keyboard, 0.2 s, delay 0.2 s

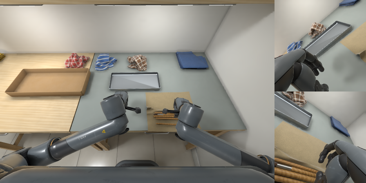R 213 588 288, 0 100 0, 31 0 95, 10, tips 17 28 107, 26 65 109, 6 44 74, -13 40 66. L -68 552 299, 0 100 0, 0 0 -100, 31, tips 17 -23 123, 26 -71 125, 6 -71 124, -13 -40 66. Base. Head 0 54. Camera 629, 0 81 58, 100 0 0

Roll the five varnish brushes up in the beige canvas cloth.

R> d23 r5 s8 q4 z7 thumb 0 -3 0 index 0 2 0 L> d28 f2 s11 z5 thumb 0 2 0 index 0 -1 0 middle 0 -1 0
